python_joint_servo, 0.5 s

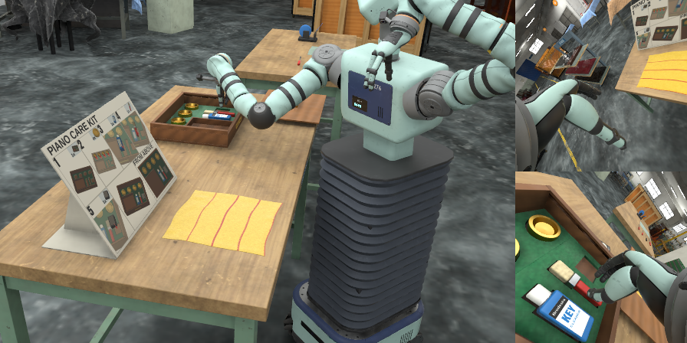R joints 69 7 86 109 -54 -103 69, 289 -588 69, 0 1 -100, -70 -71 0, 23, tips 13 22 105, 18 57 106, 3 57 105. L joints 153 95 -95 122 -118 119 -151, 379 268 403, 1 -1 -100, -97 -26 -1, 81, tips 13 10 103, 18 -89 104, 3 -90 105. Torso joints 220. Base. Camera 1252 1041 725, -51 -73 -45, -83 56 4
right.servo_j([1.201, 0.122, 1.507, 1.902, -0.942, -1.802, 1.206])
right.gripper.move(0.023)
right.move_thumb(0.013, 0.022, 0.105)
right.move_index(0.018, 0.057, 0.106)
right.move_middle(0.003, 0.057, 0.105)
left.servo_j([2.673, 1.664, -1.661, 2.129, -2.053, 2.074, -2.635])
left.gripper.move(0.081)
left.move_thumb(0.013, 0.010, 0.103)
left.move_index(0.018, -0.089, 0.104)
left.move_middle(0.003, -0.090, 0.105)
torso.move(0.220)
base.move(0.000, 0.000, 0.000)

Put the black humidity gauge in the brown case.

right.servo_j([1.244, 0.152, 1.475, 1.906, -0.974, -1.837, 1.185])
right.move_thumb(0.013, 0.021, 0.105)
right.move_index(0.018, 0.058, 0.106)
right.move_middle(0.003, 0.058, 0.105)
